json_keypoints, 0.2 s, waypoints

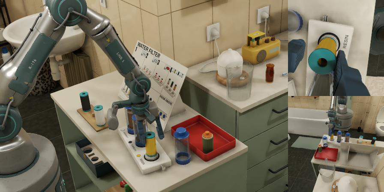R 487 128 901, 0 0 -100, -100 -9 0, 54. Base. Camera 394 -1164 1838, 7 86 -50, 99 -14 -10
{"arm": {"points": [487.0, 128.3, 1020.5, 524.0, 131.6, 900.6, 450.2, 125.2, 900.5]}, "base": [0.0, 0.0, 0.000]}

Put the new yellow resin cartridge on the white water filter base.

{"arm": {"points": [487.0, 128.6, 1020.1, 524.1, 131.4, 900.2, 450.3, 125.2, 900.0]}}
